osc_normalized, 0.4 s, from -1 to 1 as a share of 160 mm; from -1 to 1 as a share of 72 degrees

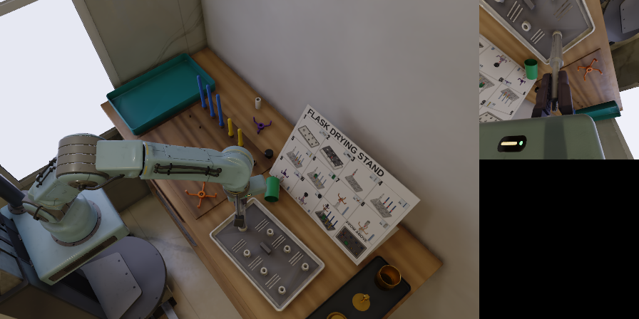R 480 -349 209, 0 1 -100, -93 36 0, 11. Base. Camera 246 -743 1145, 29 45 -84, 80 -60 -5

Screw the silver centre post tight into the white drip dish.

[0.022, 0.017, -0.001, -0.003, 0.007, -0.640, 1.00, 0.000, 0.000, 0.000]
